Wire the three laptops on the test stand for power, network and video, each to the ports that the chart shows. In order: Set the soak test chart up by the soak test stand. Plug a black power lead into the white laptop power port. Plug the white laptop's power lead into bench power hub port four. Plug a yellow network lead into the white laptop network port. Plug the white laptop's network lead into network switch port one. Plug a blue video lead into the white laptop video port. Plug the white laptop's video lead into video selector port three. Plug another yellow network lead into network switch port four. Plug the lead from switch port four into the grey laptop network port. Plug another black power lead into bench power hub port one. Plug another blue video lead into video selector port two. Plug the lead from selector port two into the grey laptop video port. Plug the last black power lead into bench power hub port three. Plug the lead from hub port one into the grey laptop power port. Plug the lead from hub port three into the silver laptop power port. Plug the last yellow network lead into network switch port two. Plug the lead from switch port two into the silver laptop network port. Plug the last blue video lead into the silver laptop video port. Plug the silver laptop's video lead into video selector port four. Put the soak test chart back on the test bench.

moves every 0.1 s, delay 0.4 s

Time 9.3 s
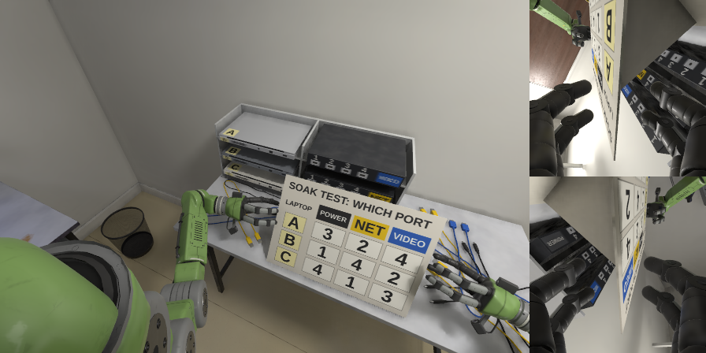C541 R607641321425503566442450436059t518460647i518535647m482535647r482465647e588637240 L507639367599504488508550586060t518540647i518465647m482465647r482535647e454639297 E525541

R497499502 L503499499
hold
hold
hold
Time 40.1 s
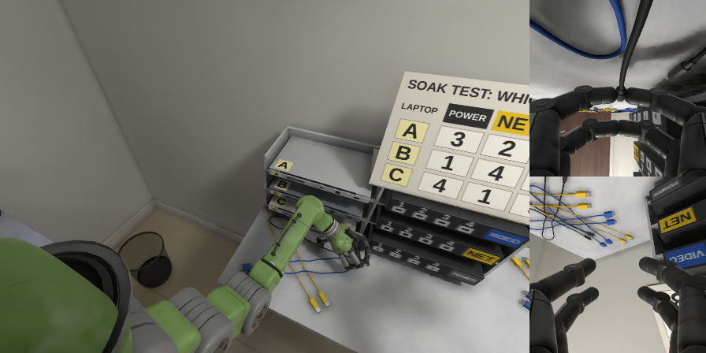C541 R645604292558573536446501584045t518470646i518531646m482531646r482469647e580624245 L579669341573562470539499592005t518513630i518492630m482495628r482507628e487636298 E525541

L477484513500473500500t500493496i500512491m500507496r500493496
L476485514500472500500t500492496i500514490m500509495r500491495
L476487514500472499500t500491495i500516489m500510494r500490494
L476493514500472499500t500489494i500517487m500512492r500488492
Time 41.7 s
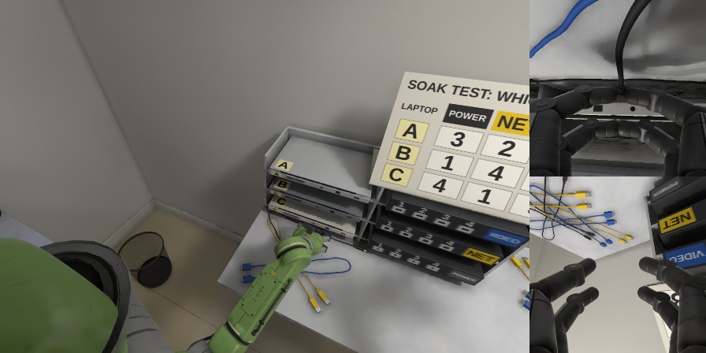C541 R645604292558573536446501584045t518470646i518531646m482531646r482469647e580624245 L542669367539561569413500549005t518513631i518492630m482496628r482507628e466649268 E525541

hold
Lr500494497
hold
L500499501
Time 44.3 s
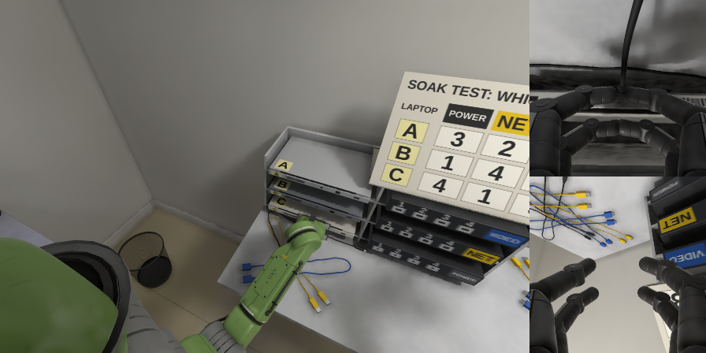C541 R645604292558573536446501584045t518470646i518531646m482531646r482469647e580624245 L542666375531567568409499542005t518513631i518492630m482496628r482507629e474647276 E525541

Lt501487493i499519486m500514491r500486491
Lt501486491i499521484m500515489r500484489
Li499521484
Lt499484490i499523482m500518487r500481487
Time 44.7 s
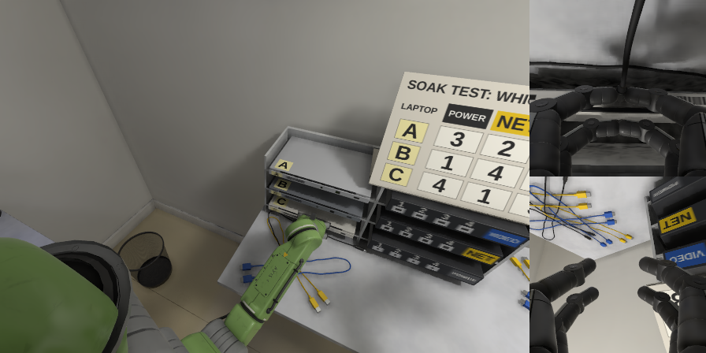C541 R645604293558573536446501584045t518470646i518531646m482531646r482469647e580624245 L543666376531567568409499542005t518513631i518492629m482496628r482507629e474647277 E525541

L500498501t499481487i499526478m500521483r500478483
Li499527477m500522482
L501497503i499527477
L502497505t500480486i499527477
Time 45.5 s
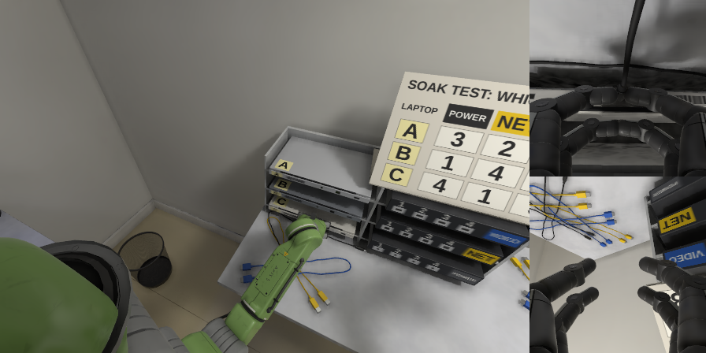C541 R645604293558573536446501584045t518470646i518531646m482531646r482469647e580624245 L543666376530567568409499542005t518513631i518492629m482496628r482507628e475646277 E525541

L502498507
L502499507501501499500i499527478
L503500507t501480485i500526481
L504500507
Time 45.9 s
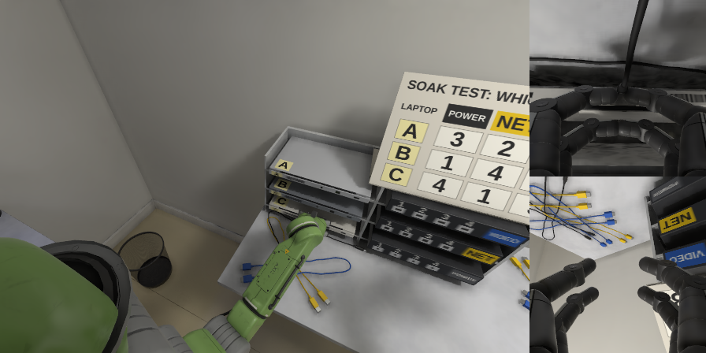C541 R645604293558573536446501584045t518470646i518531646m482531646r482469647e580624246 L544665378530567568409499542005t518513631i518492629m482496628r482507628e476646279 E525541

L504500507
L504499506
L503498505
L501498504
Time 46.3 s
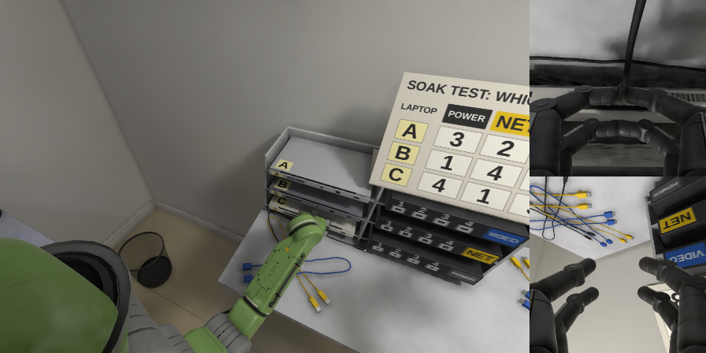C541 R645604293558573536446500584045t518470646i518531646m482531646r482469647e580624246 L544666379531567567409499542005t518513631i518492629m482496628r482507628e476646280 E525541

L500499502
L499500499t498481486i501527478
hold
L499499499
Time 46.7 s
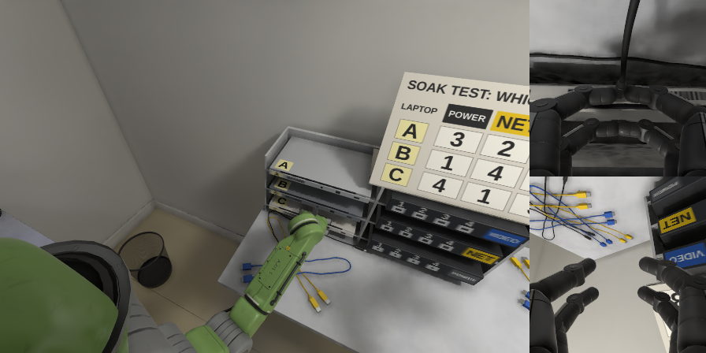C541 R645604293558573536446501584045t518470646i518531646m482531646r482469647e580625246 L545665380531567567409499542005t520513631i518492630m482496628r482507628e477645281 E525541

hold
hold
Lt501490494i500515490m500512492r500487492
Lt501500500i500501500m500501500r500499500
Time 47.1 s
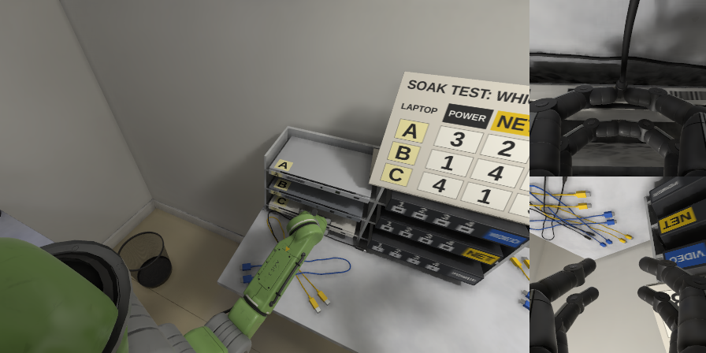C541 R645604293558573536446501584045t518470646i518531646m482531646r482469647e580624245 L544665379531567568409499542005t518513631i518492630m482496628r482507628e476646279 E525541

Lt500501500i500499500m500499500r500501500
Lt500502500i500498500m500499500r500501500
Lt500503500i500497500m500498499r500501499
Lt500503500i500496500m500497500r500503500
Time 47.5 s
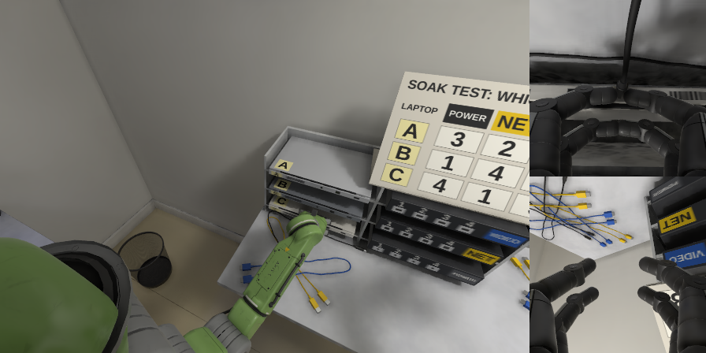C541 R645604292558573536446501584045t518470646i518531646m482531646r482469647e580624245 L544665379531566568409499542005t517513631i518492630m482496628r482507628e476646279 E525541

Li500494500m500492501r500506501
Lt501500499m500492501r500506501
Lt501500500m500493502
Lr500502501
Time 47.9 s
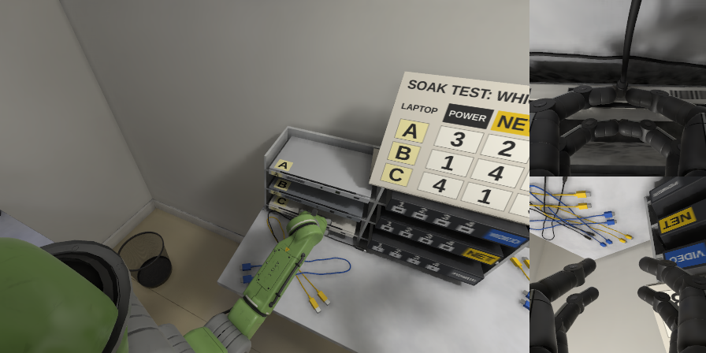C541 R645604292558573536446501584045t518470646i518531646m482531646r482469647e580624245 L544665379531566568409499542008t517515631i518490630m482494629r482509629e476646279 E525541

Lr500501501
hold
Lt500499500r500501500
hold
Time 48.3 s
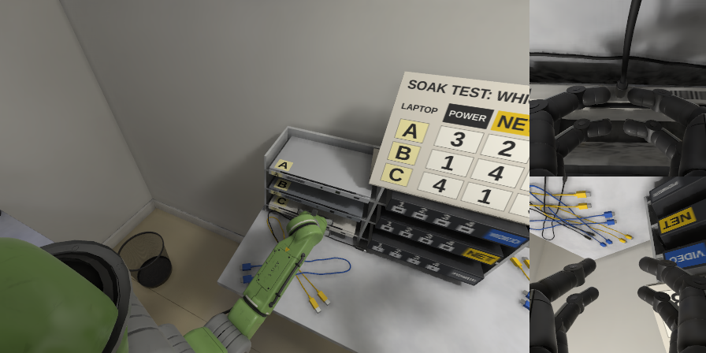C541 R645604292558573536446501584045t518470646i518531646m482531646r482469647e580624245 L544665379531566568409499542015t518516630i518485630m482486630r482515630e476646279 E525541

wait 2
L498499498
L496499494
L493496487
L490493480
L487487473
L484481468
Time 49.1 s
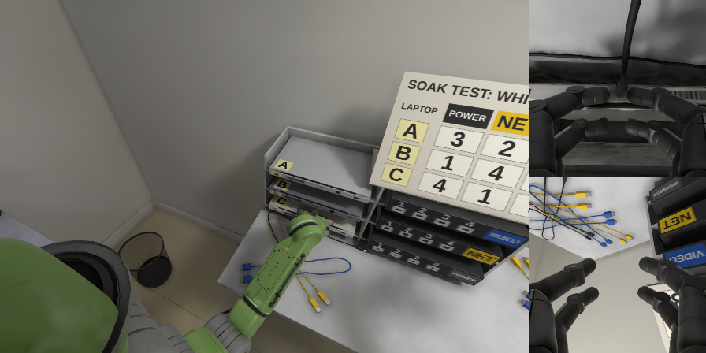C541 R645604292558573536446501584045t518470646i518531646m482531646r482469647e580624245 L544665379531566568409499542015t518516631i518484630m482484631r482516631e476646279 E525541

L484479468
L488484474
L492490484
L496496493
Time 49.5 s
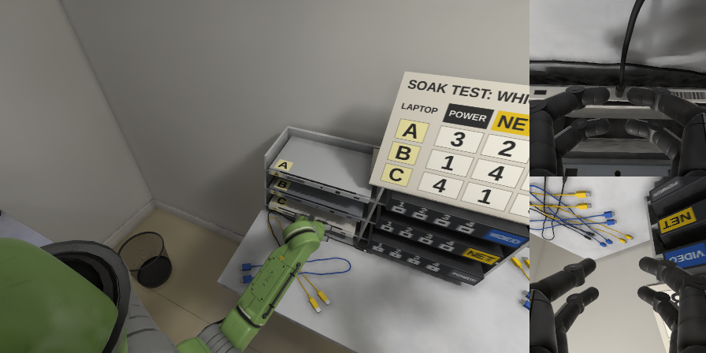C541 R645604292558573536446501584045t518470646i518531646m482531646r482469647e580624245 L540662371531566568409499542015t518516631i518484630m482484631r482516631e472647273 E525541

hold
hold
hold
L499499499t500525511
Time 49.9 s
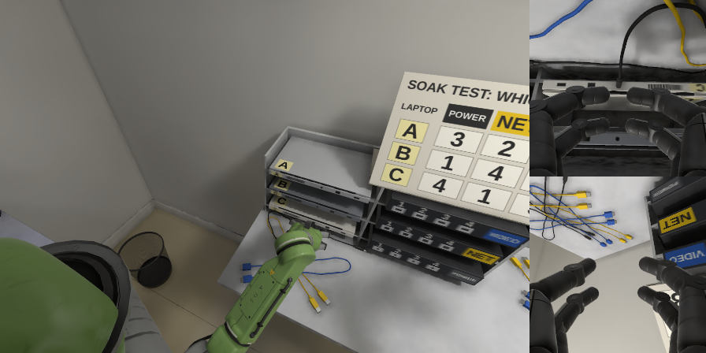C541 R645604293558573536446501584045t518470646i518531646m482531646r482469647e580624245 L536655360531566568409499542015t518516631i518484630m482484631r482516631e467648267 E525541

Lt500522511
Lt500525509
Lt500523505
Lt500522503
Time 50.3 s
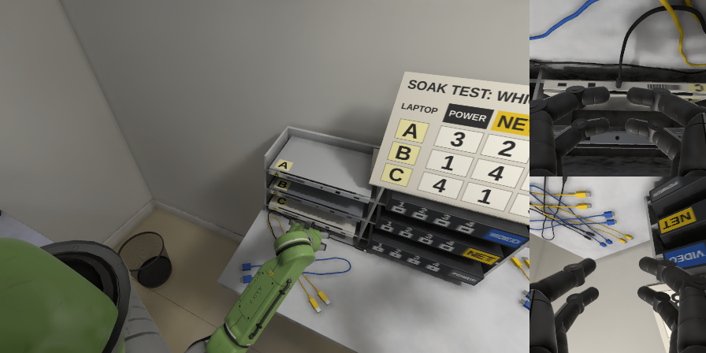C541 R645604292558573536446501584045t518470646i518531646m482531646r482469647e580624245 L535655360531566568409499542015t518516631i518484630m482484631r482516631e466648267 E525541

Lt500521501
Lt500520499
Lt500519497
Lt500517495
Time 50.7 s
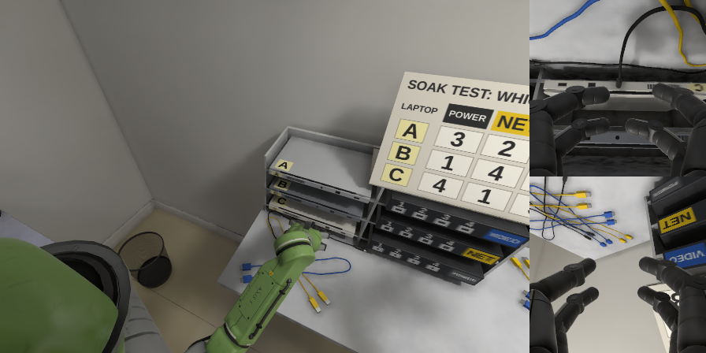C541 R645604292558573536446501584045t518470646i518531646m482531646r482469647e580624245 L535655360531566568409499542047t518548644i518484630m482484631r482516631e466648267 E525541

hold
hold
L508496495501505498500
L518493489501511495500
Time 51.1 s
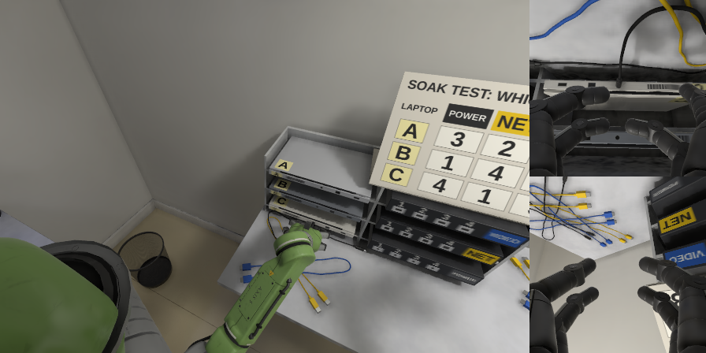C541 R645604292558573536446501584045t518470646i518531646m482531646r482469647e580624245 L535655360531566568409499542075t518575644i518484630m482484631r482516631e466648267 E525541

L528490483501518492500
L535487479502523490500
L538488477501525489500
L539493476500525488500
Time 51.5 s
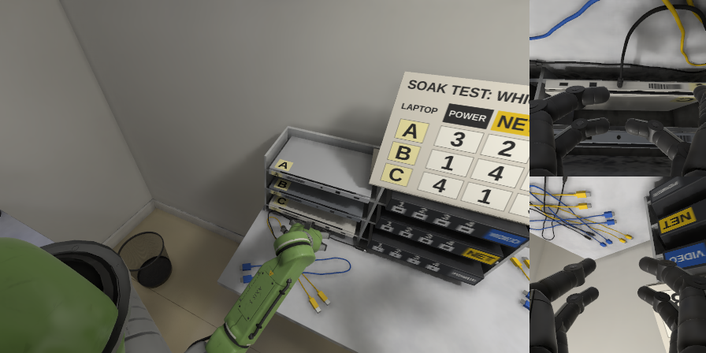C541 R645604292558573536446501584045t518470646i518531646m482531646r482469647e580624245 L537655359534566567411500545085t518586641i518484630m482484631r482516631e466648267 E525541

L539502477499525488500
L537510478498524488500
L535514479496524489500
L534514481496522490500
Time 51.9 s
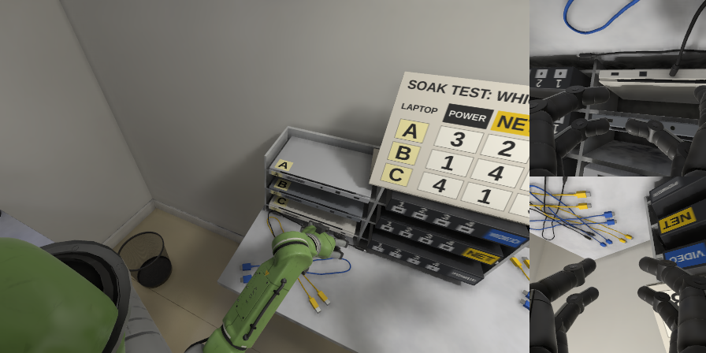C541 R645604292558573536446501584045t518470646i518531646m482531646r482469647e580624245 L552650350560559554429509569085t518586640i518484630m482484631r482516631e465648266 E525541

L527514489497517492500
L520515497497511495500
L514515505498506497500
L510515510
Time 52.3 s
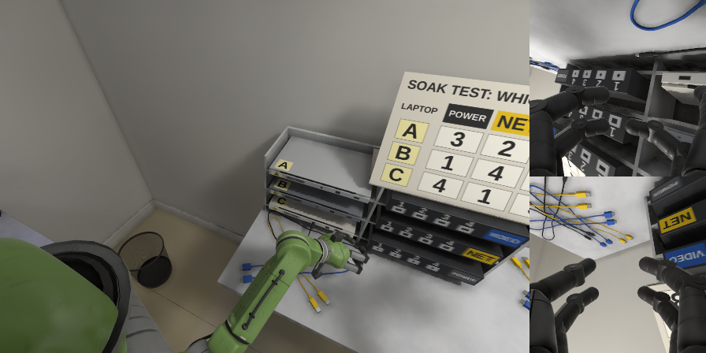C541 R645604293558573536446501584045t518470646i518531646m482531646r482469647e580624245 L569653340583548527459521589085t518586640i518484630m482484631r482516631e467649268 E525541

L507513512
L505511511
L504508509
L502507508
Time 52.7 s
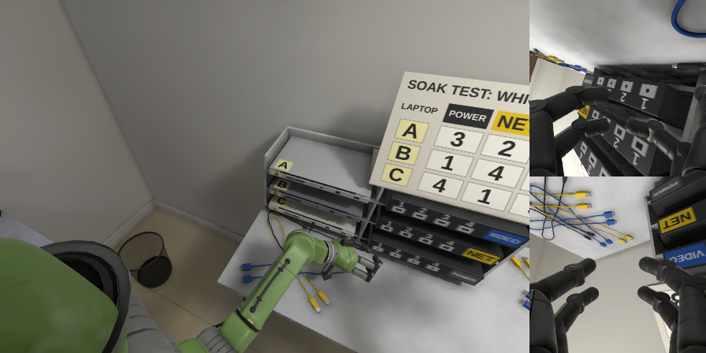C541 R645604292558573536446501584045t518470646i518531646m482531646r482469647e580624245 L579659338590542510477527594085t518586640i518484630m482484631r482516631e472648274 E525541

L501506507
L501505506
L501504504
L500503503
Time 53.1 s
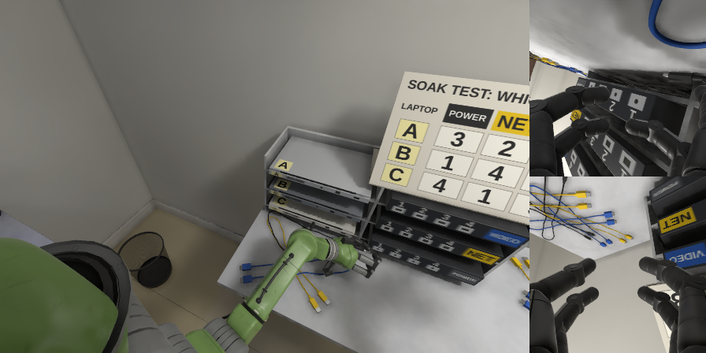C541 R645604292558573536446501584045t518470646i518531646m482531646r482469647e580624245 L582664342591541509478528594085t518586640i518484630m482484631r482516631e475647278 E525541

hold
L499500500t501501500
hold
Lt502502499
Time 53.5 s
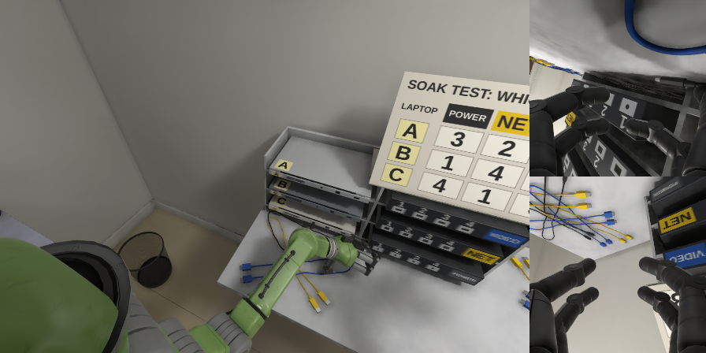C541 R645604292558573536446501584045t518470646i518531646m482531646r482469647e580624245 L583667345591542509478527594085t518586640i518484630m482484631r482516631e476646280 E525541

Lt502503498
L498500497
L497500495t502502498
L496500491499500501500t502500499
L495500488t501497501
L495500486499501501500t500494503
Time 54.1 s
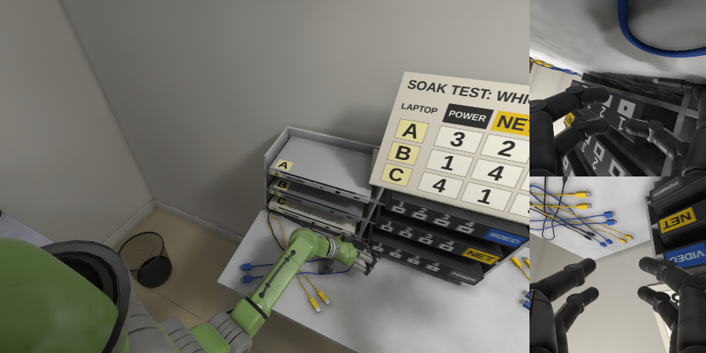C541 R645604292558573536446501584045t518470646i518531646m482531646r482469647e580624245 L583667346590542509478527594085t518586641i518484630m482484631r482516631e477646280 E525541

L496500485499501502500t499491505
L497500483500502503500t499489506
L498501482500502503500
L498501481501503503500
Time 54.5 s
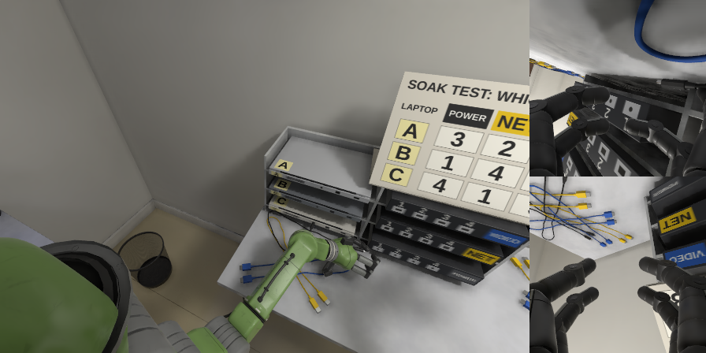C541 R645604292558573536446501584045t518470646i518531646m482531646r482469647e580624245 L582667343590543509478527594087t519588639i518484630m482484631r482516631e475647278 E525541

L497501480501503504500t500498501
L497501480500503504500
L497501479501503505500
L497501479501504505500
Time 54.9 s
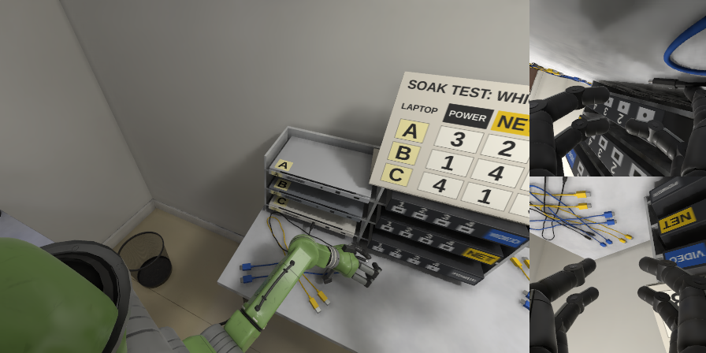C541 R645604292558573536446501584045t518470646i518531646m482531646r482469647e580624245 L581668336588546508478526594076t518577645i518484630m482484631r482516631e473648274 E525541

L496501479501504504500
L496498482501503504500
L497495486502503505500
L497487493504504505500
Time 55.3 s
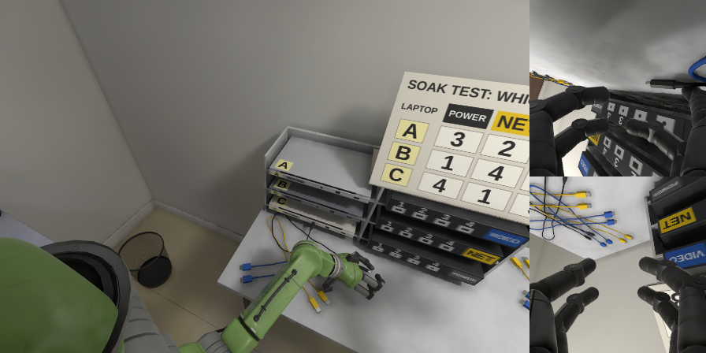C541 R645604292558573536446501584045t518470646i518531646m482531646r482469647e580624245 L580669327586552505481523596075t517576646i518484630m482484631r482516631e471649271 E525541

L496481501507504505500
L494478508509503505500
L493476513510502504500
L494479513509501503500
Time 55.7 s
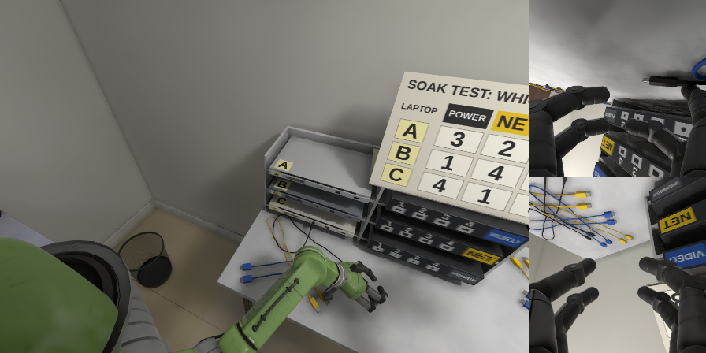C541 R645604292558573536446501584045t518470646i518531646m482531646r482469647e580624245 L579668320582557502484519597074t518575646i518484630m482484631r482516631e470649269 E525541

L496484510506500503500
L498491505503500502500
hold
hold
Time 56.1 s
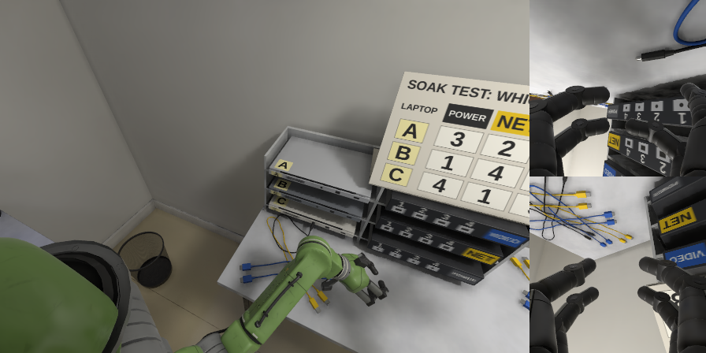C541 R645604292558573536446501584045t518470646i518531646m482531646r482469647e580624245 L577660322578562506487506599074t518575646i518484630m482484631r482516631e472647271 E525541

hold
hold
L496500501500499500500t501494501i500497500m500497500r500502500
L492499503500499501500t501488501
